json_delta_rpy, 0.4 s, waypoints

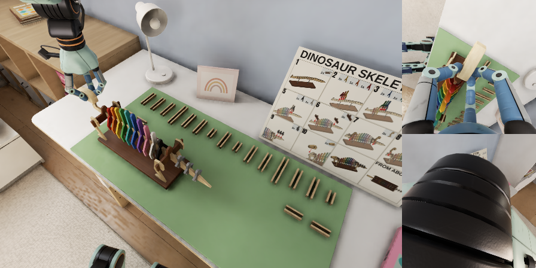R 467 210 159, -5 6 -100, 95 -32 -6, 12, tips 0 -22 146, 6 8 143, -6 8 143. Base. Camera 69 -253 600, 60 18 -78, 29 -96 0

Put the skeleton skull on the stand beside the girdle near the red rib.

{"arm": {"position": {"x": 3.5, "y": -0.4, "z": -1.5}, "grip": 0.00, "thumb": {"thumb_x": 0.0, "thumb_y": 16.2, "thumb_z": -7.1}, "index": {"index_x": -9.1, "index_y": -9.6, "index_z": -6.7}, "middle": {"middle_x": 10.2, "middle_y": -10.7, "middle_z": -8.2}}, "base": {"forward": 0.1, "left": 0.3, "turn_left": 0.0}}
